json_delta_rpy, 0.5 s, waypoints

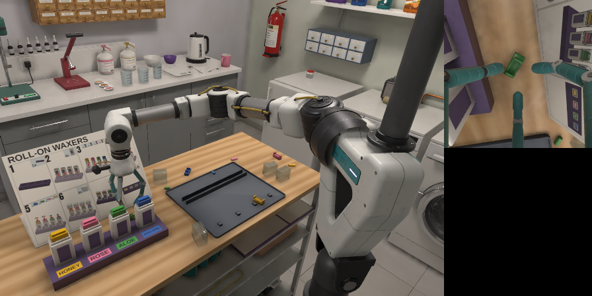R 582 -396 59, 0 0 -100, -11 -99 0, 45, tips 0 -29 199, 25 14 199, -25 14 199. Base. Camera 395 517 811, -13 -86 -49, -99 11 6

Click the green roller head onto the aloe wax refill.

{"arm": {"position": {"x": 0.0, "y": 1.1, "z": -7.7}, "rotation": {"roll": 0.0, "pitch": 0.0, "yaw": 0.2}, "thumb": {"thumb_x": 0.0, "thumb_y": -0.2, "thumb_z": 0.0}, "index": {"index_x": 0.3, "index_y": 0.2, "index_z": 0.1}, "middle": {"middle_x": -0.2, "middle_y": 0.2, "middle_z": 0.1}}}
